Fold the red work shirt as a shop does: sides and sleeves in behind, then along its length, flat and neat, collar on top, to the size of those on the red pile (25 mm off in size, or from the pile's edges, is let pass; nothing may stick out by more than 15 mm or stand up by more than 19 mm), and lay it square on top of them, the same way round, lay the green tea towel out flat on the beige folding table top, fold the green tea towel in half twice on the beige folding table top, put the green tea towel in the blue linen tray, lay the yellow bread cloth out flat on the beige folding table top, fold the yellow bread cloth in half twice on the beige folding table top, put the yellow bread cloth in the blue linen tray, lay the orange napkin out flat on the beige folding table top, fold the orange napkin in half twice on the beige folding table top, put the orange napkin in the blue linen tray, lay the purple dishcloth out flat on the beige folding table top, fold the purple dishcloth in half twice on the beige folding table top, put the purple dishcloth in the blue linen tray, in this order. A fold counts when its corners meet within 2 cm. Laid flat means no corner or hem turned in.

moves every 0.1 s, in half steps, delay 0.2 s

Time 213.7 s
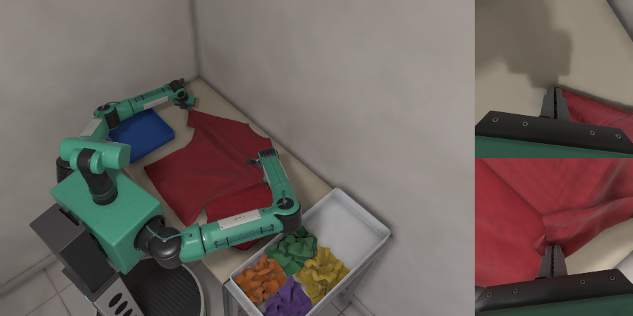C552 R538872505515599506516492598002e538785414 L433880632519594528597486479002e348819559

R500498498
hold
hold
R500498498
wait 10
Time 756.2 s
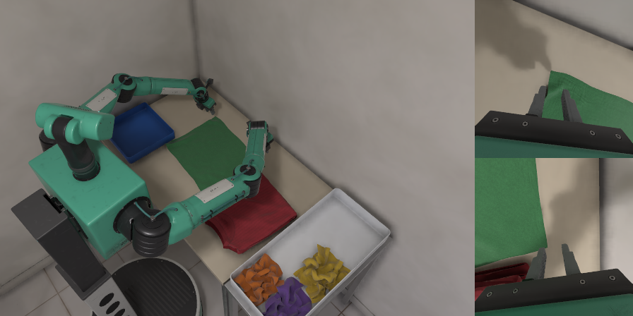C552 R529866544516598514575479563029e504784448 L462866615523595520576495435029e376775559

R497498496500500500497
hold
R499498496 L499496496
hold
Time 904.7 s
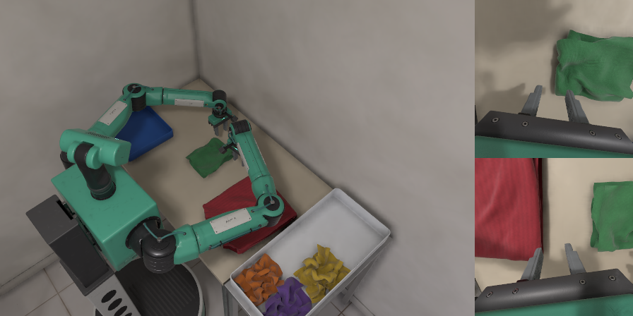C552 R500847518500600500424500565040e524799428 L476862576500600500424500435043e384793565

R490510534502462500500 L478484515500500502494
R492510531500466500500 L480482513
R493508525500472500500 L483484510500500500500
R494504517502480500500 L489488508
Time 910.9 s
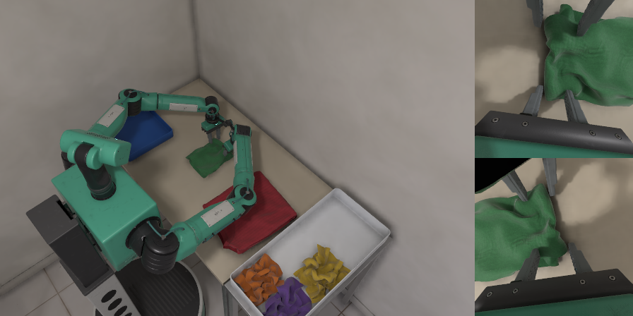C552 R487879558473593525577505564053e500821450 L468879577503599486424493436040e377802566

hold
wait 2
L500498498
R500500498 L500500498
R498502498 L501502496
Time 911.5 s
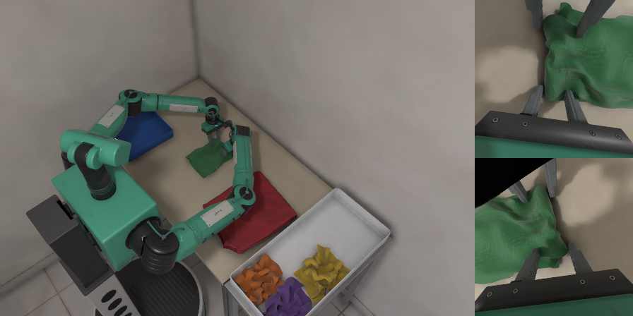C552 R487880558473593525577505564053e500822451 L468880576503599486424493436040e377803566

R498504498 L501504496
R498502498 L499504496
R498502498 L499504496
R498502498 L499504496
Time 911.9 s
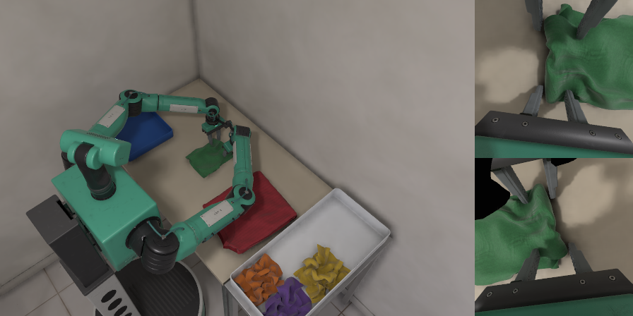C552 R486881559473593525577505564053e499822451 L468881576503599486424493436040e377803566

R498504498 L499504496
L499504496
L499504496
R500502498
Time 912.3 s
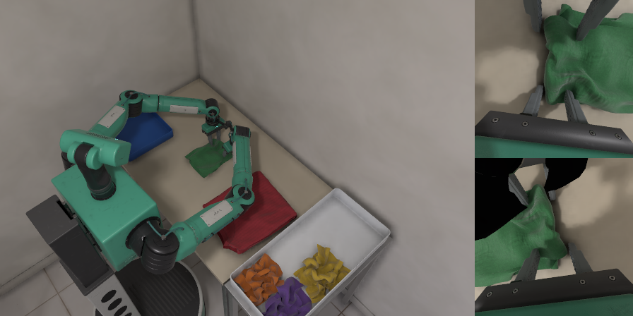C552 R486881559473593525577505564053e498822452 L468882576503599486424493436040e377804566

R500504498
L500504498
hold
hold
hold
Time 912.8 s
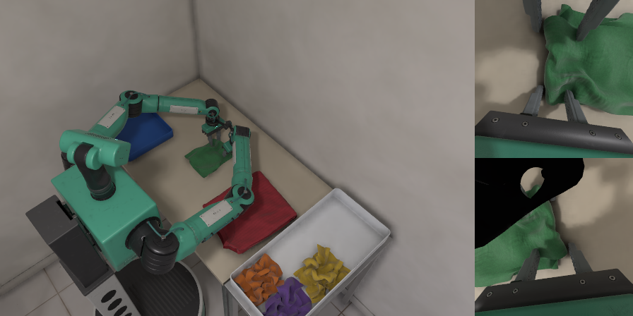C552 R486881559473593525577505564053e498822452 L468882576503599486424493436039e378804566

R500504498502498502500 L500502498500500502500
R497504496502498502493 L499502496500500502495
R495504495500500502500 L497504494498500502500
R493504493498500502490 L495502495498500502495
R493504491 L493502493499500504500
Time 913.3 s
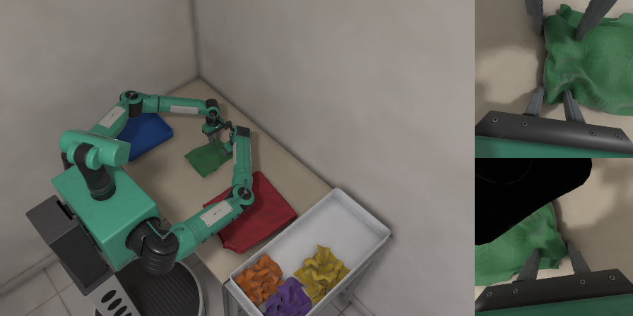C552 R486881559471592526576506565046e498822452 L468882576502599486424493436035e378804565

R495502491498500500494 L493504493499500504495
R495502491 L493504491
R493504493498500502493 L495502493498500502494
R493504491499500504500 L493502491
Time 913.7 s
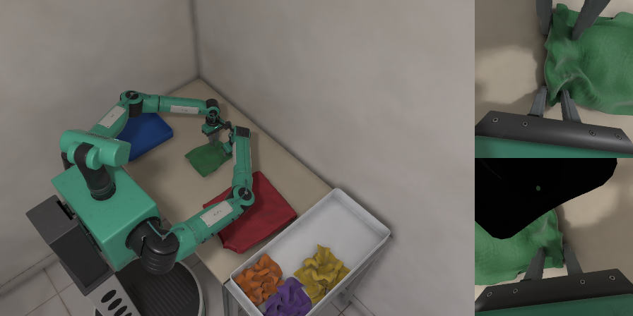C552 R485881558470592524576508564033e499823451 L467882575500599485424491436026e378804565

R493502491498500502493 L495502493498500500495
R493502491498500500500 L493502493
R493504493498500500493 L493502493500500500495
R495502491 L493502493
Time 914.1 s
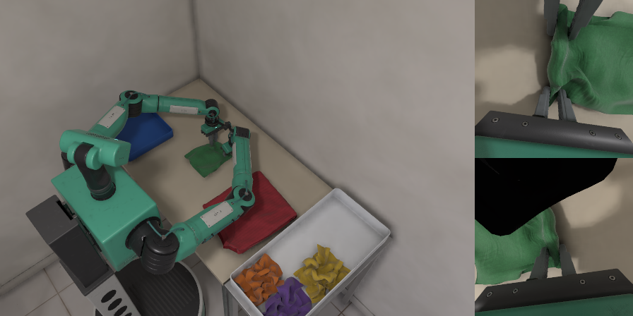C552 R483881557469592523576510564020e499823451 L466882574500599484424490436015e377804566

R493502491500500500494 L495502495500500502496
R493502491 L495502495
R493504493 L495502495
hold
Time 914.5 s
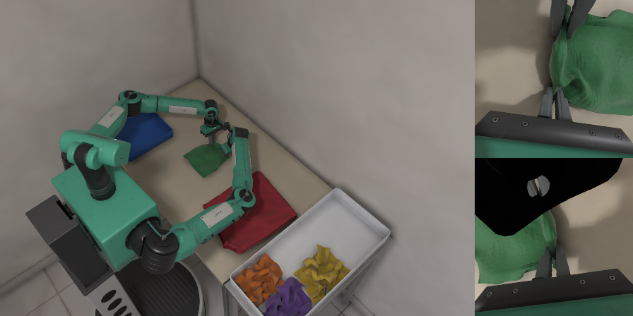C552 R482881555469592523576510564008e500824450 L465882573499599484424489436006e376804566

R497502494 L497502496
hold
hold
hold
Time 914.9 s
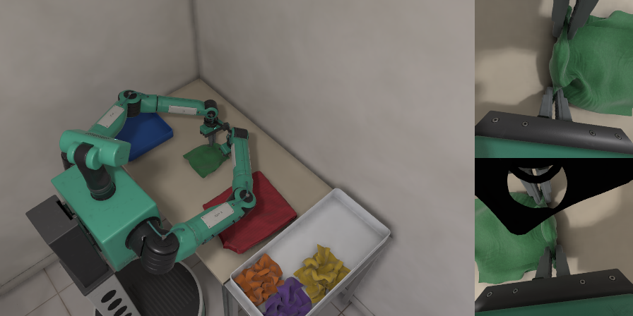C552 R481881555469592523576510564008e500824449 L465882573499599484424489436006e376804566

R497498494 L495498495502500500500
R495492491 L493492493502500498500
R490480487502500498500 L488480489504500497500
R485468482503500495495 L484468486503500495500
R481456478505500495500 L479458483503500495500
